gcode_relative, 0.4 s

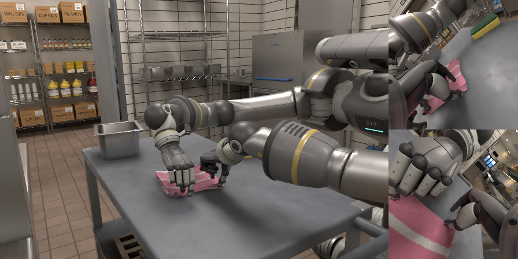R 770 -161 883, 0 9 -100, 0 100 9, 12, tips 13 21 105, 13 57 105, 6 36 62, -8 34 55, -18 33 50. L 671 -179 881, 0 -26 -97, 0 97 -26, 13, tips 12 -21 105, 13 -58 105, 5 -37 62, -8 -34 55, -18 -32 50. Camera 1069 449 1201, -46 -85 -24, -87 48 -4

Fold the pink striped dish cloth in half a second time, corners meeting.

T1 G91 G1 X0.0 Y0.2 Z-9.9
T2 G91 G1 X0.2 Y-0.3 Z-4.7 A0.0 B0.0 C0.0 S13.1
